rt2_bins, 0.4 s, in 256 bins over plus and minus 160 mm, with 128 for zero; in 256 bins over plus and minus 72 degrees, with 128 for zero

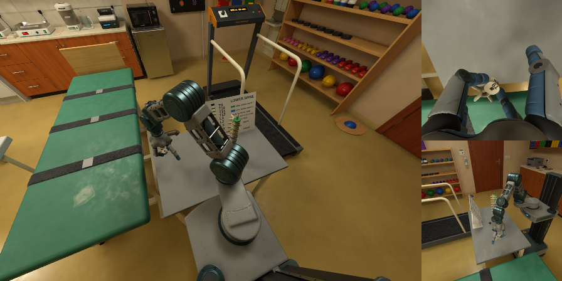R 548 212 162, 0 1 -100, -62 79 0, 27, tips 0 -21 157, 99 0 155, 0 25 157, -98 0 155. Base. Head -22 52. Camera 10 135 855, 58 -23 -78, -37 -93 0

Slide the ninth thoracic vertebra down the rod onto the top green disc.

0 123 113 196 128 128 115 236 128 128 128 128 128 128 128 128 128 128 128 128 128 128 128 128 128
